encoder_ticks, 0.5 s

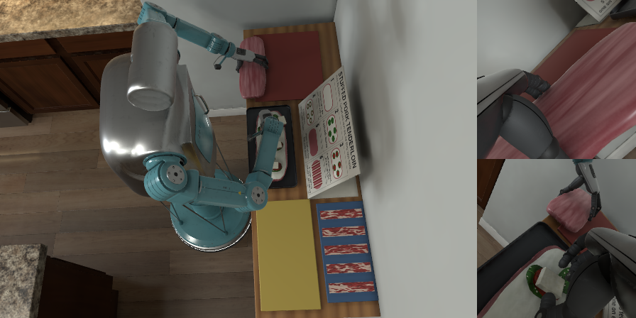R joints 47 8 -80 81 60 -51 -25, 345 106 901, 0 0 -100, 0 100 0, 27, tips 16 18 107, 16 76 108, 7 44 74. L joints -31 58 -8 96 -5 -1 57, 332 430 862, 27 -6 -96, -95 16 -28, 96, tips 16 21 118, 22 -111 121, 2 -106 122. Torso joints 452. Base. Camera 288 -636 2367, -4 39 -92, 99 -11 -9
2580,2136,1140,2968,2729,1473,1765,27,16,18,107,16,76,108,7,44,74,1698,2706,1956,3140,1991,2033,2702,96,16,21,118,22,-111,121,2,-106,122,452,0,0,2048

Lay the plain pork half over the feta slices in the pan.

2512,2215,1178,3140,2498,1425,2067,27,16,18,107,16,76,108,7,43,73,1694,2709,1959,3145,1992,2029,2702,96,14,16,119,22,-108,122,3,-94,122,452,0,0,2048
